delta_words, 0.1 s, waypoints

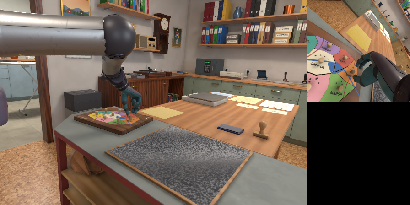R -100 264 884, 7 100 -6, 66 0 75, 26, tips 15 26 124, 24 67 125, 6 68 125, -10 40 66, -21 39 59. Camera 330, 1 24 97, 100 -5 0

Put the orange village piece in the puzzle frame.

R right 9 up 75 near 38 tipnear 1 open 14t500492500i500508500m500508500r500500500l500500500
